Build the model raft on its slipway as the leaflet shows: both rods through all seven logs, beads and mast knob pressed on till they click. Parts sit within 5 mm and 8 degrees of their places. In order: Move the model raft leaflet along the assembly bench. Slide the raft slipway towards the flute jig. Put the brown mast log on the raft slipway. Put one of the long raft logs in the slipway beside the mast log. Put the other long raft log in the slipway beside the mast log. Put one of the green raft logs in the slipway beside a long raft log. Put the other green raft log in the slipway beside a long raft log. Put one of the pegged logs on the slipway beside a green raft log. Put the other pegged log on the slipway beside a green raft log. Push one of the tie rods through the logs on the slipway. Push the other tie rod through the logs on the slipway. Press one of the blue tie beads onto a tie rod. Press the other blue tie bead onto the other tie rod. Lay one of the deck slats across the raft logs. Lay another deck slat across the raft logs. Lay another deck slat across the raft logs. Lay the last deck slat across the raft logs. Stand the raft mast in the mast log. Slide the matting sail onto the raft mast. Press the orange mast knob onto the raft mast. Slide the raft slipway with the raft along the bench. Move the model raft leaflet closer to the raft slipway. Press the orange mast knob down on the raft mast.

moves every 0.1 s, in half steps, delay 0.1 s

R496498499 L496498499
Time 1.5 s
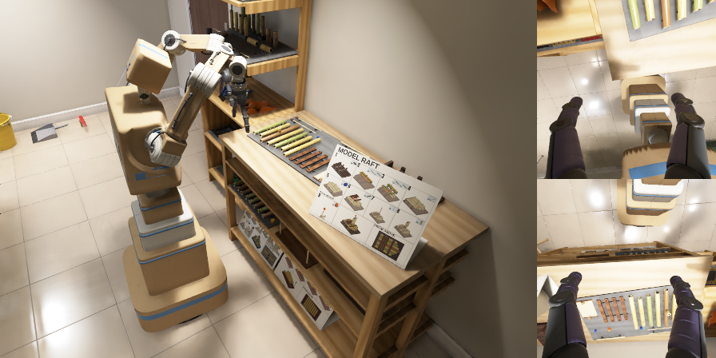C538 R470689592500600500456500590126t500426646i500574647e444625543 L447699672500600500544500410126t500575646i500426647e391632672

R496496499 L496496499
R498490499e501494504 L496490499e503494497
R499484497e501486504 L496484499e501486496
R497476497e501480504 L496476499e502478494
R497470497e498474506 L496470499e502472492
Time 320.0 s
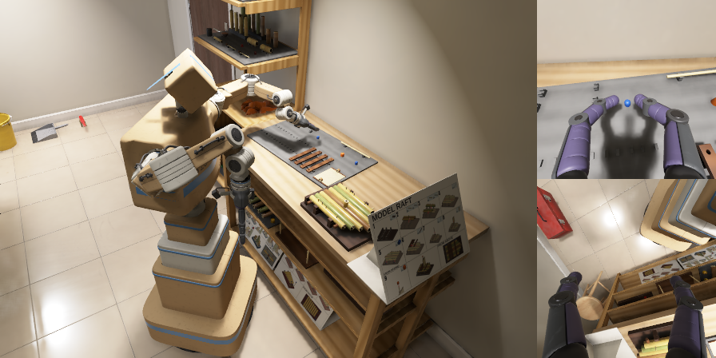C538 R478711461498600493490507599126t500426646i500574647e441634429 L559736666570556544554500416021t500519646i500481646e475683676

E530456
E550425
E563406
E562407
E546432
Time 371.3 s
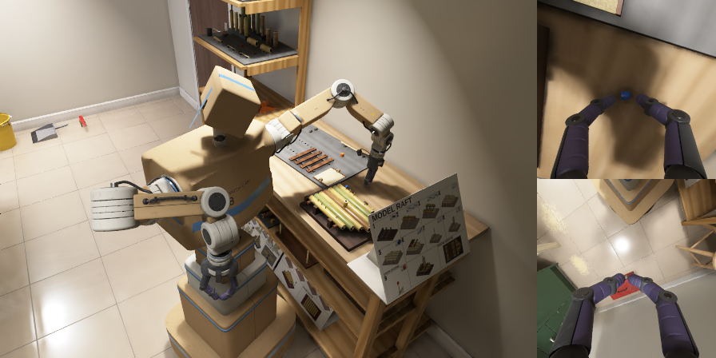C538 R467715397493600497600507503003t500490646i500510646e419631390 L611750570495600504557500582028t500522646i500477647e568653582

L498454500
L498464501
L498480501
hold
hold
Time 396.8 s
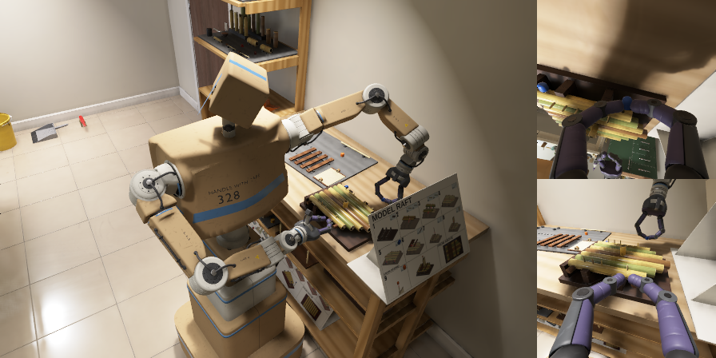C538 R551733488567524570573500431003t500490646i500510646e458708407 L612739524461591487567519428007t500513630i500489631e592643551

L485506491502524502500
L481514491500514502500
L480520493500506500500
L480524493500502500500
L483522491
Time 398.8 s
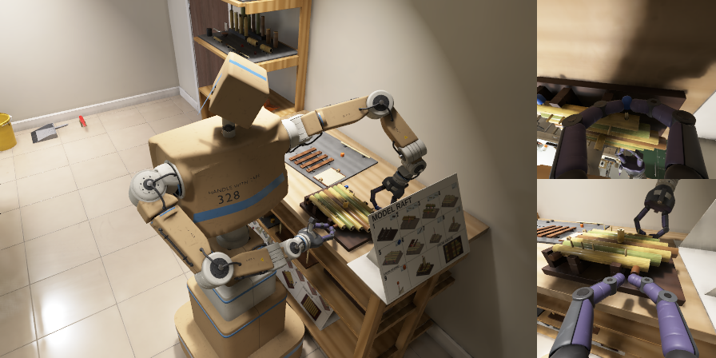C538 R555744491567524570572500431003t500490646i500510646e461711415 L607746521457590496552521417007t500513631i500489631e594645543

hold
hold
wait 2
L492494499
L488490497
L488490495
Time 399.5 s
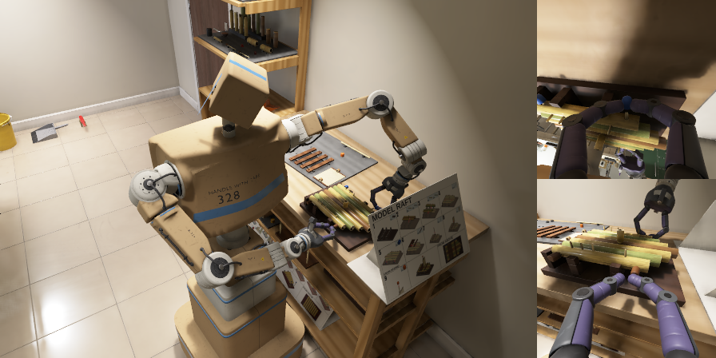C538 R555744491567525570572500431003t500490646i500510646e461711415 L606746521457590496552521417007t500513631i500489631e594645544

L488490495
L488492495
L490494497
L490496497
L492496497
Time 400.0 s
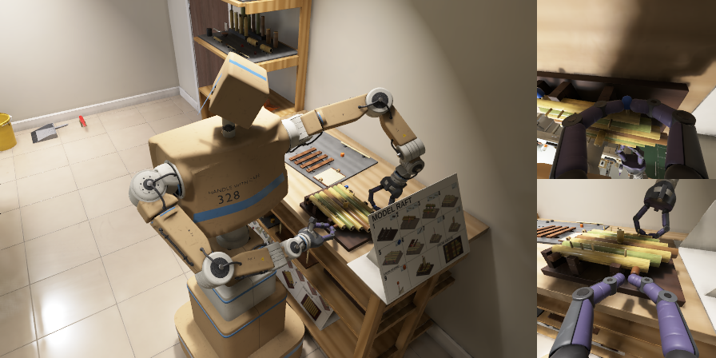C538 R555744491567524570572500431003t500490646i500510646e461711415 L604745519457590496552521417007t500513631i500489631e593644545

L492496497
L490496495
L490496495
hold
L496496500498498500500
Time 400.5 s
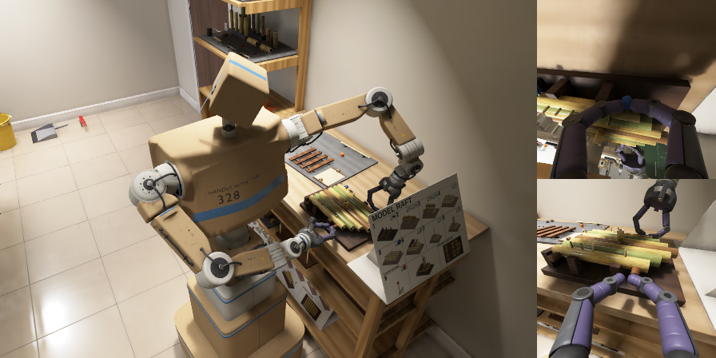C538 R555744491567525570572500431002t500490646i500509646e461711415 L603745518457590496552521417007t500513631i500489631e593644545

Ri500501501
L496496502500500500500
Lt500496497
L494496500t500495496i500508495
Ri500502501 L494498498i500509495
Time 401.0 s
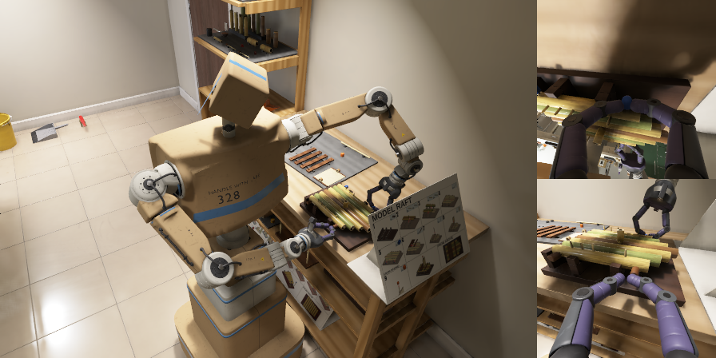C538 R555744491567524570572500431002t500490646i500508646e461711415 L602745518457590496552521417007t500513631i500489631e593644546

L494496498
L494496498t500496498i500506497
Ri500503501 L494496498t500498499i500504498
L494496498
L494496498t500497499i500505498
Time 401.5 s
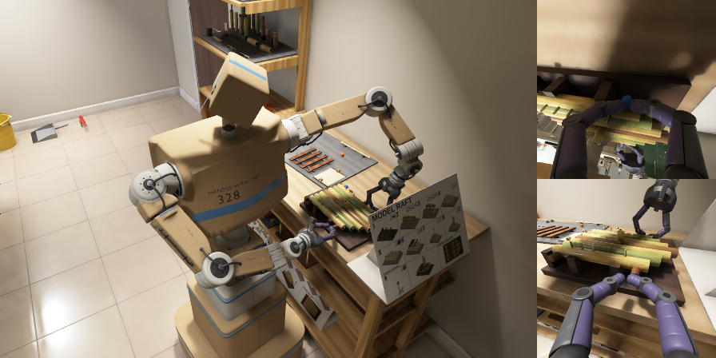C538 R555744491567524570572500431002t500490646i500508646e461711415 L602745518457590496552521417007t500513630i500489631e593644546

Lt500496498i500506497
Ri500504502
Lt500495497i500507496
Ri500505502 Li500508495
hold
R500498502i500505502 L494496500
L492496497
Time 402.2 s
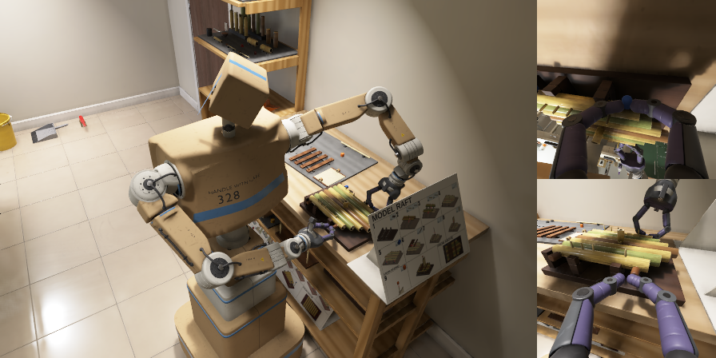C538 R555744491567525570572500431002t500490646i500508646e461711414 L602745518457590496552521417007t500513630i500489630e593644546

R500498504i500506502
Ri500507503
hold
hold
R502496504i500508504
Ri500509504
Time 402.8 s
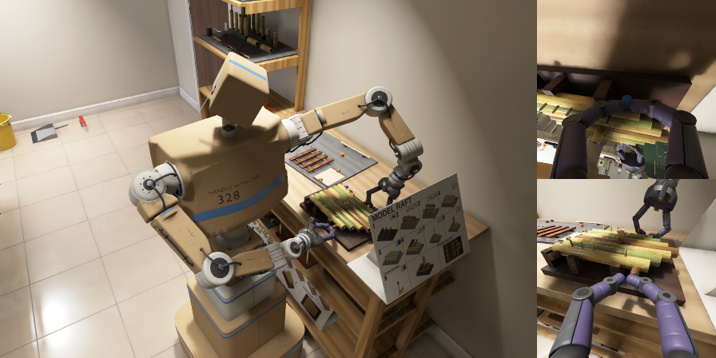C538 R555744491567525570572500431001t500490646i500507645e461711415 L602745517457590496552521417007t500513630i500489630e593644546

R502496504 L492498497
Ri500509504
R502498504
R504498504i500509503
hold
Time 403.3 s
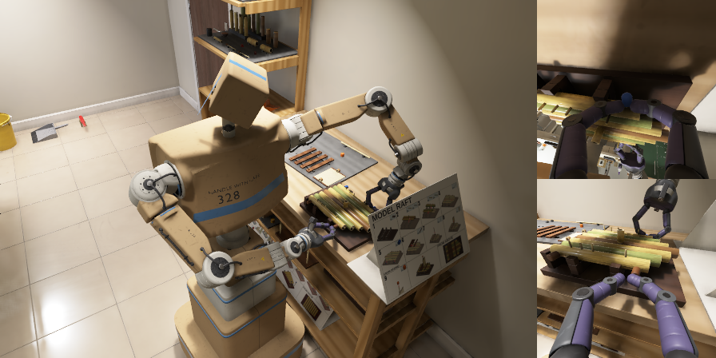C538 R556744492567524570572500431003t500490646i500510647e461711415 L601745517457590496552521417006t500512629i500490630e593644546

hold
Lt500497499i500505498
hold
hold
Li500506498
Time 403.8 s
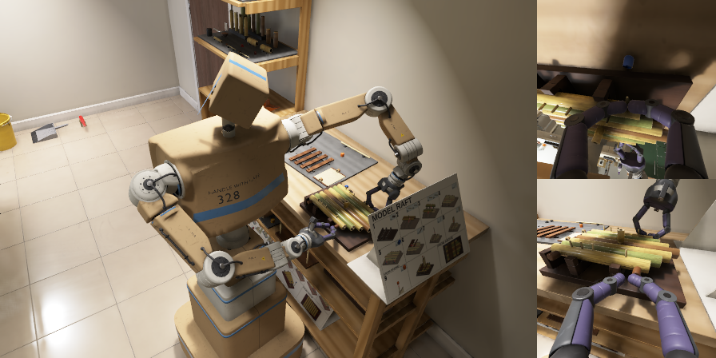C538 R556744492567524570572500431003t500490646i500510647e461711415 L601745517457590496552521417000t500510628i500493629e593644546

Lt500496499
Li500506497
hold
hold
hold
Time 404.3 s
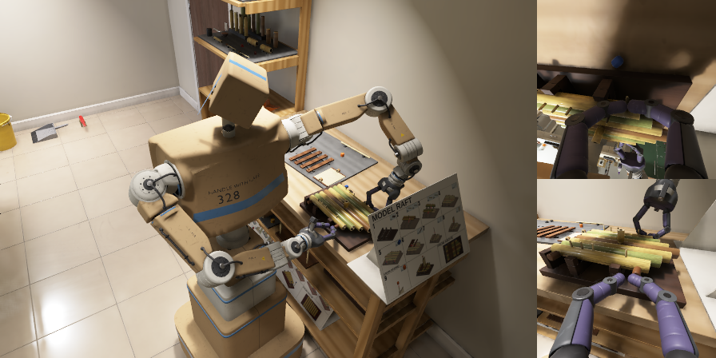C538 R556744492567524570572500431003t500490646i500510647e461711415 L601745517457590496552521417000t500510629i500493629e593644546

hold
Ri500507502
hold
hold
R498496500 L502494504t500498499i500503498
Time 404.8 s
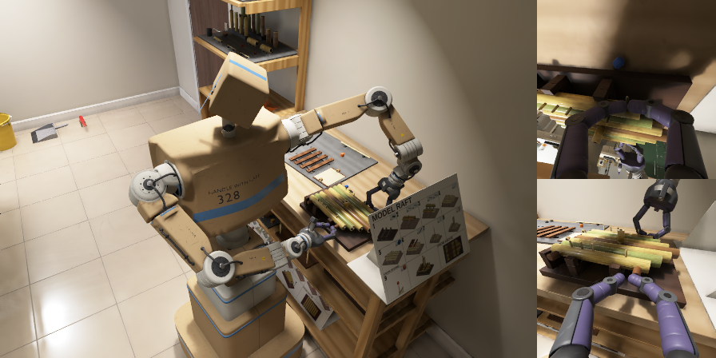C538 R556744492567524570572500431003t500490646i500510647e461711416 L601745517457590496552521417000t500510629i500493629e593644546

R494498500 L511492511t500501500i500499500
R492498497 L513486515500496494500t500502500i500498500
R492498497i500501500 L511480517501490488500
R492498499i500495499 L507472520501484482500t500501500i500497500
Ri500494498 L504466524502476476500t500500501i500498501e473494578
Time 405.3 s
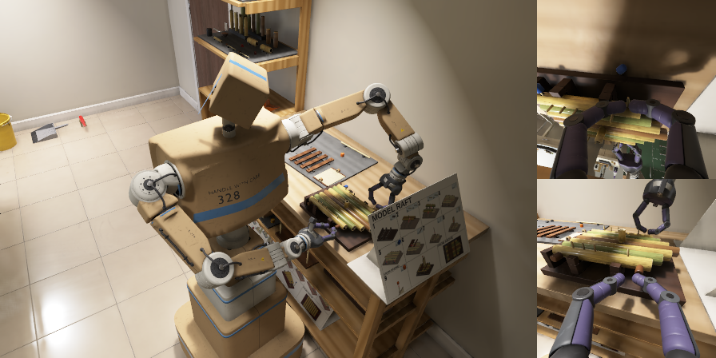C538 R555744491567525570572500431009t500490646i500516649e461711415 L605742520462592494557518420003t500511629i500492629e592642549

L504462526502472470500i500498501e466502588
Ri500497499 L504462526504472470500
L503466522504476474500
L501474516503482482500
L501484510503490490500
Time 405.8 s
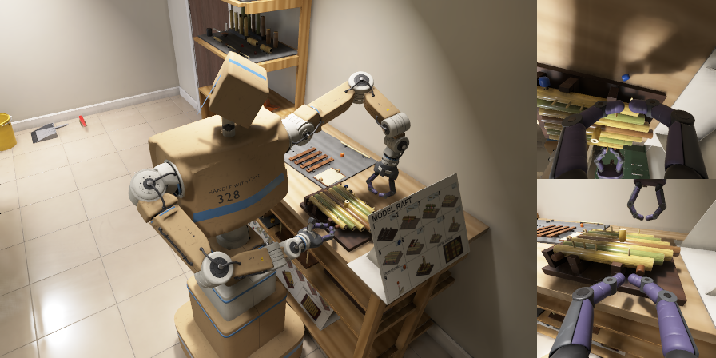C538 R555745491567525570572500431003t500490646i500510647e460711415 L607734526488599489577502436005t500511630i500490630e583641570

R498496500 L498492504500496496500
L496496502
hold
hold
Lt500504504i500495504
Lt500520514i500480514
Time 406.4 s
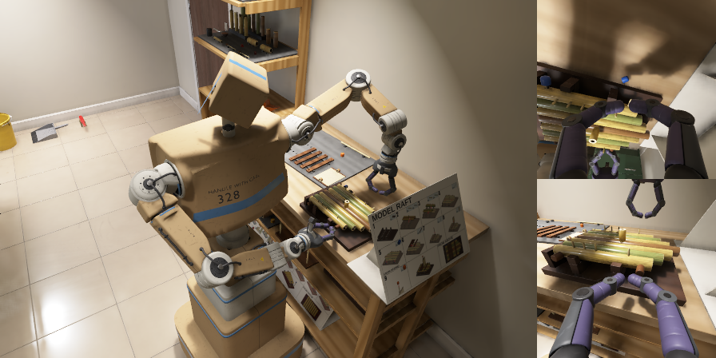C538 R555744491567525570572500431003t500490646i500510647e460711415 L608733527492599489579500439005t500511630i500490630e581640573

Lt500541518i500457518
Lt500551512i500449513
Lt500540503i500456503
Lt500525498i500473498
Lt500512498
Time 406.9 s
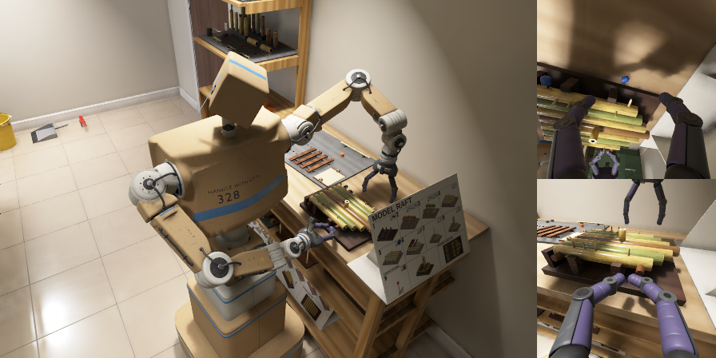C538 R555744491567525570572500431003t500490646i500510647e460711415 L608733527492599489579500439108t500563648i500438649e581640573

hold
Lt500499499i500502499
Lt500488500i500512500
hold
Lt500489499i500511499
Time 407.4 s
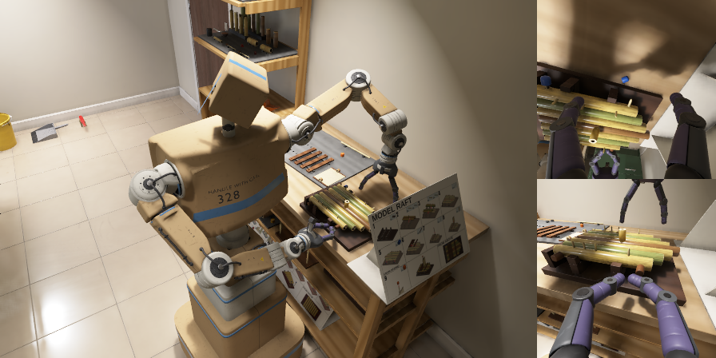C538 R555744491567525570572500431003t500490646i500510647e460711415 L608733527491599489579500439117t500567647i500433647e581640573

Lt500493499i500510499
Lt500494500i500511500
Lt500495500i500512500
Lt500494500i500512500
Lt500493500i500512500
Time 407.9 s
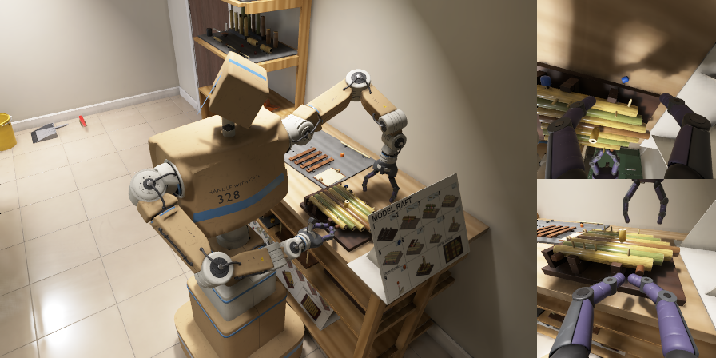C538 R555744491567525570572500431003t500490646i500510647e460711415 L608733527491599489579500439089t500556646i500450647e581640573

Lt500492500i500512500
Lt500492500i500512500
Lt500492500i500512500
Lt500492500i500512500
Lt500492500i500512500
